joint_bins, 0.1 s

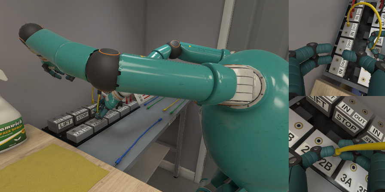R joints 127 5 -113 67 -113 44 -21, 599 211 914, 68 24 -70, 57 -77 28, 6, tips 0 -12 130, 12 10 131, -12 12 131. L joints 99 68 -61 54 -56 74 -163, 683 290 1099, 37 -61 -70, -93 -26 -27, 16, tips 0 17 130, 12 -16 131, -12 -16 131. Torso joints 442. Base. Camera 59 721 1262, 45 -83 -33, -87 -49 3

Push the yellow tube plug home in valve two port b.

128 128 128 128 128 128 128 2 128 127 128 128 127 128 128 129 128 128 128 128 128 128 128 128 33 128 128 128 128 128 128 128 128 128 128 128 128 128
